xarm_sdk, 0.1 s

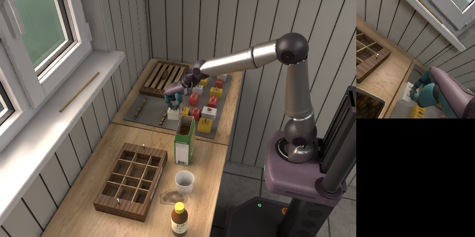R 578 -68 171, 0 0 -100, 100 -2 0, 0, tips 15 37 124, 16 53 125, 6 46 63, -10 42 56, -22 42 50. Base. Camera 284 886 1052, 20 -70 -69, -96 -27 -1
arm.set_servo_cartesian([578.1, -68.2, 171.0, 180.0, 0.0, 88.9])
arm.set_gripper_position(0)
arm.move_thumb(14.7, 37.1, 123.7)
arm.move_index(16.4, 52.9, 125.3)
arm.move_middle(6.4, 45.6, 62.6)
arm.move_ring(-10.0, 42.0, 56.2)
arm.move_little(-21.8, 41.6, 50.5)
base.move(0.0, 0.0, 0.0)

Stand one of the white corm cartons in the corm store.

arm.set_servo_cartesian([623.8, 5.2, 175.2, 180.0, 0.0, 89.4])
arm.move_thumb(15.9, 47.0, 120.6)
arm.move_index(18.2, 42.0, 121.1)
arm.move_middle(6.4, 44.7, 63.3)
arm.move_ring(-10.5, 41.5, 56.9)
arm.move_little(-21.4, 41.6, 50.3)
base.move(0.0, -0.1, 0.0)
